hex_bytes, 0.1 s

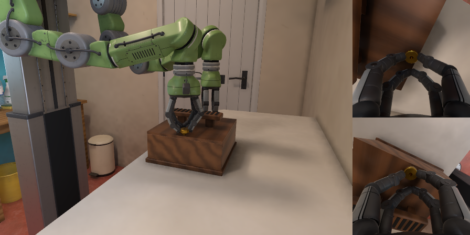R 22 214 693, 0 100 0, -100 0 -8, 18, tips 18 -18 146, 18 16 146, -18 5 146, -18 -5 146. L 122 215 872, 0 100 0, 2 0 100, 18, tips 18 17 146, 18 -17 146, -18 -5 146, -18 5 146. Base. Camera 333, 0 26 97, 100 0 0

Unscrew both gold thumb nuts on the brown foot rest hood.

80581D8057F9808631F998008008008008008008008008008008008008048207FA7FE7FF633FA9800800800800800800800800800800800800800800800
